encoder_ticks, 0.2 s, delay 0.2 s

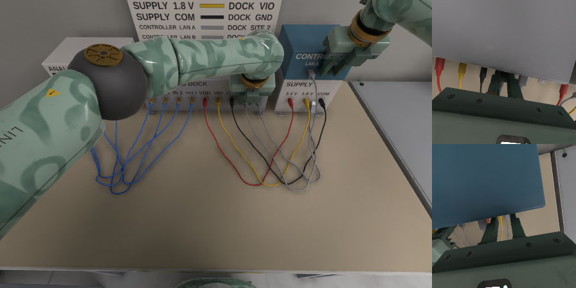R joints 87 47 -66 88 102 -108 72, 617 -300 164, 36 -1 -93, -1 -100 1, 26. L joints 97 -14 -105 46 102 -81 88, 619 -90 61, 38 1 -92, 0 -100 -1, 15. Torso joints 301. Base. Head 0 54. Camera 154 0 468, 59 0 -80, 0 -100 0
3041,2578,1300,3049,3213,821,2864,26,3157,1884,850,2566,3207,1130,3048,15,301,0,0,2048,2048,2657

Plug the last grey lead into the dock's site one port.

3040,2574,1300,3042,3211,824,2857,26,3148,1868,851,2520,3197,1139,3025,0,301,0,0,2048,2048,2655
